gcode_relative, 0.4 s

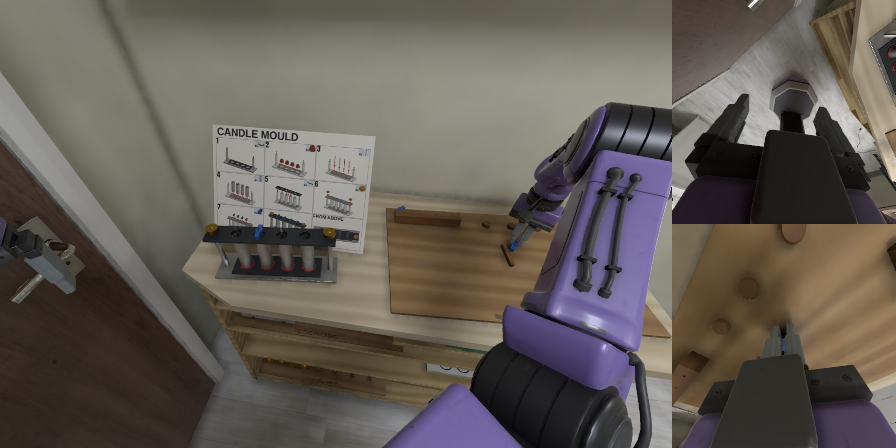R 274 -740 881, 0 0 -100, -97 -25 0, 9. L 511 186 1106, 0 0 -100, 0 -100 0, 94. Base. Head -34 43. Camera 119 -47 1425, 60 -41 -69, -56 -83 0

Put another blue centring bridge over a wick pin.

T1 G91 G1 X3.4 Y8.4 Z22.5 A0.1 B0.1 C0.5 S0.0
